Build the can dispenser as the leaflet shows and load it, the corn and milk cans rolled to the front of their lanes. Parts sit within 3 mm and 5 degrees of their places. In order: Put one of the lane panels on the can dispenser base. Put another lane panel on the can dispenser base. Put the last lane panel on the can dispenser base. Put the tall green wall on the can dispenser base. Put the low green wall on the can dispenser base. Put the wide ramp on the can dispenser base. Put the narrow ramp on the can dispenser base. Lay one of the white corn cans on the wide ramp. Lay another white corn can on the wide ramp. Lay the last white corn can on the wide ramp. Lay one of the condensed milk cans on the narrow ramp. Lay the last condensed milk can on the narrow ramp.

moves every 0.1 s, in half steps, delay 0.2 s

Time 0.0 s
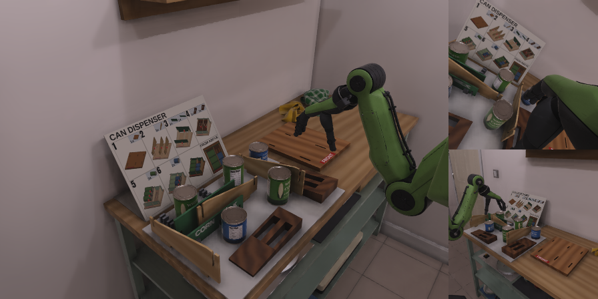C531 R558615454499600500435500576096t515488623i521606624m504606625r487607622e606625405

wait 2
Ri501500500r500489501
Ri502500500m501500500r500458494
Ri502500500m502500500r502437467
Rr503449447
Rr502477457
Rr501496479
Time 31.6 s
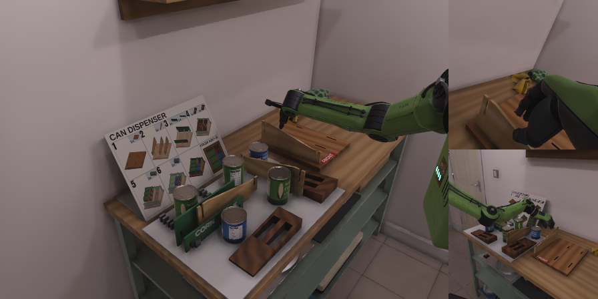C531 R551646542484593534528472592020t515529625i524565626m507564626r490540566e611605454

R488514466513450494500
R491512463513448492500
R493508459511448492500
R496506454508448490500
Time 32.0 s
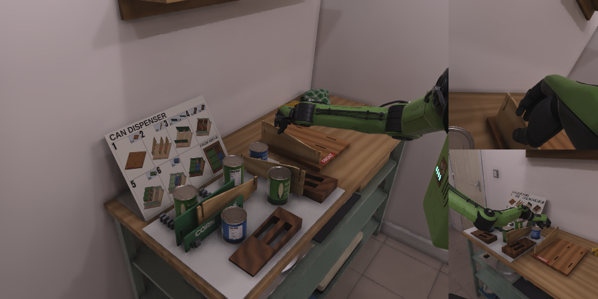C531 R547648536477590537496461592020t515529625i524565626m507564626r490540566e621603454

R497504452506448489500
R497498452506448489500
R497492452504448487500
R497488450501448486500
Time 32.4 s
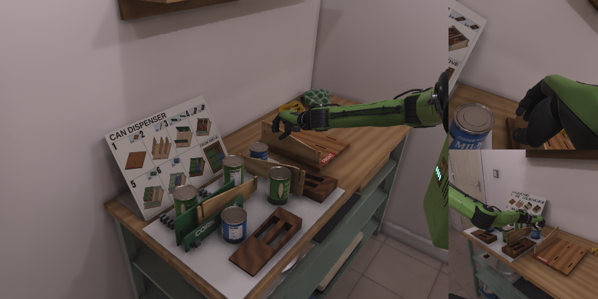C531 R545649527471590533458457580020t515529625i524565626m507564626r490540566e631594456

R495488448499448484500
R492490446499450484500
R492490446499450482500
R492490445499450482500
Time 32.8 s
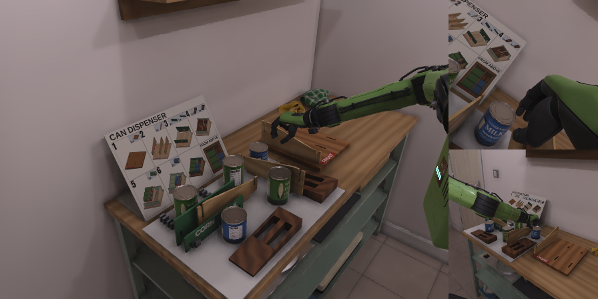C531 R544647514470593522424463553020t515529625i524565626m507564626r490540566e634575462

R492492443499450482500
R492492445498450480500
R492490445496450480500
R490488445496450480500
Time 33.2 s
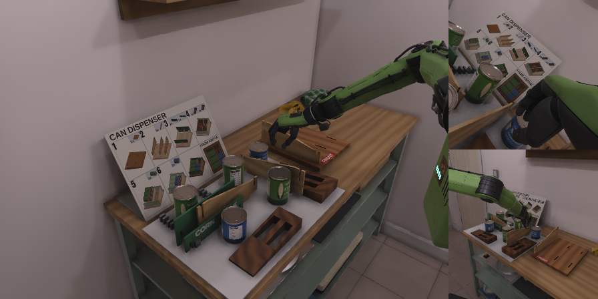C531 R542646501476596511406474521020t515529625i524565626m507564626r490540566e627561466

R490488445498450480500
R490488443498450478500
R488488445498452478500
R490490455497462482500
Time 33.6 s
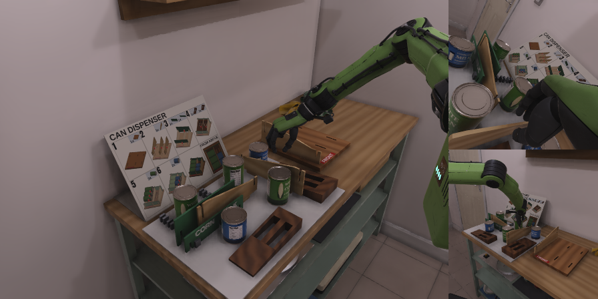C531 R540644488488599503402489485020t515529625i524565626m507564626r490540566e614549469

R494492467496472489500
R499496482497486494500
R501498494
hold
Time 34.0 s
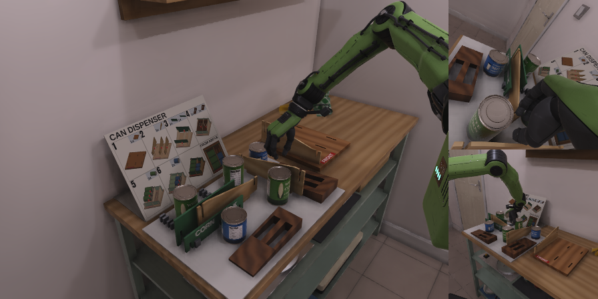C531 R539643479499600500408499460020t515529625i524565626m507564626r490540566e604543468

R500498500500500500500
hold
B500500504
R500500500 B500500512
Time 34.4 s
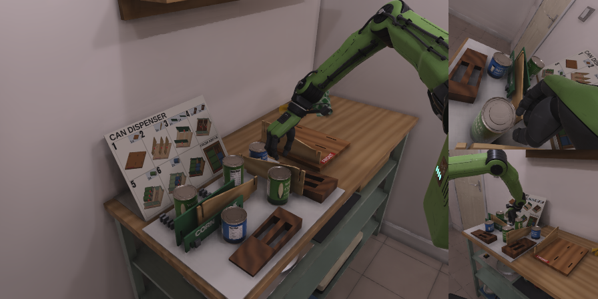C531 R539643479500600499409499460020t515529625i524565626m507564626r490540566e604543468

B500500521
R498500498 B500500530
B500500539
B500500547
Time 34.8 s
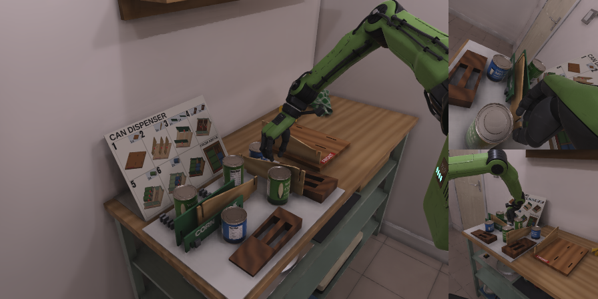C531 R533643476500600499410499456020t515529625i524565626m507564626r490540566e600543468

R498498498 B500500553
B500500559
B500500565
R500500498500498500500 B500500571
